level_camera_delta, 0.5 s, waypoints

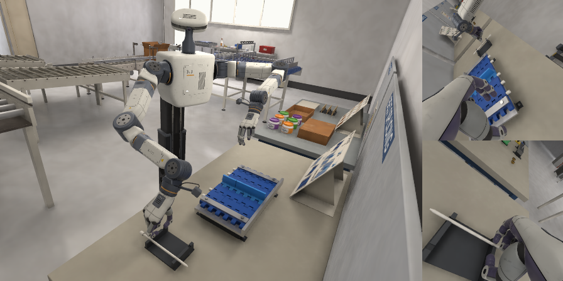R -121 649 588, 4 100 5, -63 6 -77, 12, tips 17 28 106, 17 66 108, 7 43 74, -10 40 66, -21 39 59. L 211 511 1060, 11 99 -7, 57 0 82, 56, tips 15 -11 124, 24 -82 126, 6 -82 125, -10 -40 66, -21 -39 59. Base. Camera 709, 3 44 90, 100 -8 0

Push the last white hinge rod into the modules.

R494512471495501504500t500500500i500500500m500500499r500500500l500500500 L500500500500500500501t500501500i500500500m500501500l499500500
